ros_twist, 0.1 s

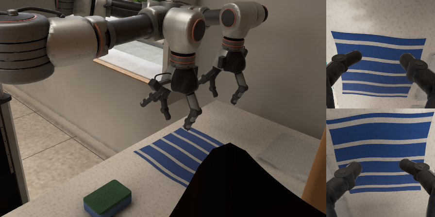R 592 107 148, 0 0 -100, -97 26 0, 47, tips 0 -33 145, 23 103 129, 0 31 146, -23 103 129. L 649 316 147, 0 0 -100, 97 -26 0, 48, tips 0 34 145, 23 -100 132, 0 -32 147, -23 -100 132. Base. Camera 866 -517 535, -40 79 -47, 88 48 5

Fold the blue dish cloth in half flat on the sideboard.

right_twist: {linear: {x: 0.000, y: 0.000, z: 0.000}, angular: {x: 0.00, y: 0.00, z: 0.00}}
right_gripper: {position: 0.047}
right_thumb: {thumb_x: 0.000, thumb_y: 0.000, thumb_z: 0.000}
right_index: {index_x: 0.000, index_y: 0.000, index_z: 0.000}
right_middle: {middle_x: 0.000, middle_y: 0.000, middle_z: 0.000}
right_ring: {ring_x: 0.000, ring_y: 0.000, ring_z: 0.000}
left_twist: {linear: {x: 0.000, y: 0.000, z: 0.000}, angular: {x: 0.00, y: 0.00, z: 0.00}}
left_gripper: {position: 0.048}
left_thumb: {thumb_x: 0.000, thumb_y: 0.000, thumb_z: 0.000}
left_index: {index_x: 0.000, index_y: 0.000, index_z: 0.000}
left_middle: {middle_x: 0.000, middle_y: 0.000, middle_z: 0.000}
left_ring: {ring_x: 0.000, ring_y: 0.000, ring_z: 0.000}
cmd_vel: {linear: {x: 0.000, y: 0.000}, angular: {z: 0.00}}
